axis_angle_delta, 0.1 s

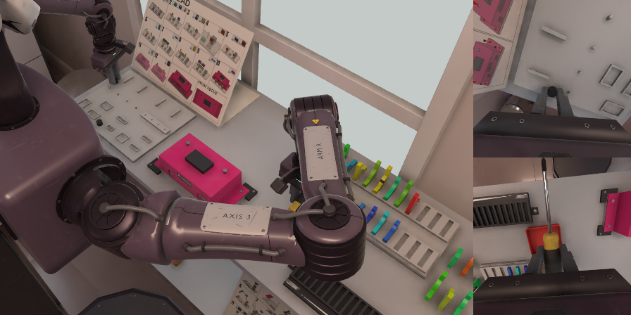R 455 -298 152, 0 0 -100, -1 100 0, 30. L 494 492 26, 0 0 -100, -95 -31 0, 17. Base. Camera -76 -599 1038, 46 44 -77, 69 -73 0

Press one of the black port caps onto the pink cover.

right position: 0.0 0.0 0.0; gripper: 0.0
left position: 0.0 0.0 0.0; gripper: 0.0
base: 0.0 0.0 0.0
